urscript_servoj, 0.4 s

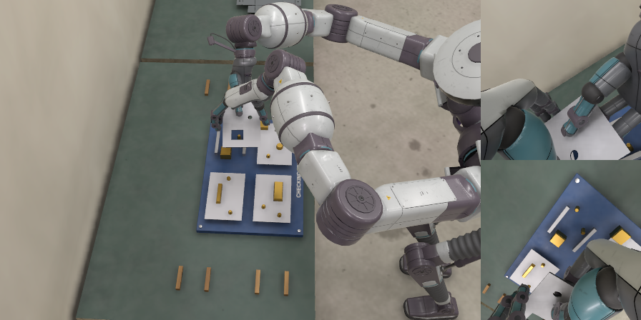R joints 112 41 -55 92 112 -84 137, 782 -38 1062, -8 99 -13, 0 -13 -99, 0, tips 22 48 153, 29 64 155, 5 66 154. L joints 149 29 -94 104 73 -87 79, 773 -3 1064, 2 4 -100, -100 -9 -2, 119, tips 21 13 152, 30 -125 154, 6 -128 154. Torso joints 283. Base. Camera 652 1089 2342, 7 -60 -80, -100 -7 -4
servoj([1.9588, 0.7139, -0.9548, 1.6072, 1.9633, -1.4647, 2.3924]) # right
rq_move(255) # right
set_thumb([0.022, 0.048, 0.153]) # right
set_index([0.029, 0.064, 0.155]) # right
set_middle([0.005, 0.066, 0.154]) # right
servoj([2.5965, 0.5088, -1.6420, 1.8121, 1.2746, -1.5210, 1.3757]) # left
rq_move(1) # left
set_thumb([0.021, 0.013, 0.152]) # left
set_index([0.030, -0.125, 0.154]) # left
set_middle([0.006, -0.128, 0.154]) # left
set_torso([0.283])
set_base([0.000, 0.000, 0.0000])

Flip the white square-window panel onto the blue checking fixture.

set_thumb([0.025, 0.066, 0.147]) # right
set_index([0.029, 0.051, 0.149]) # right
set_middle([0.006, 0.061, 0.151]) # right
servoj([2.5969, 0.5105, -1.6408, 1.8200, 1.2741, -1.5243, 1.3817]) # left
rq_move(29) # left
set_thumb([0.021, 0.005, 0.153]) # left
set_index([0.030, -0.123, 0.154]) # left
set_middle([0.006, -0.119, 0.154]) # left
set_base([0.000, 0.000, 0.0002])
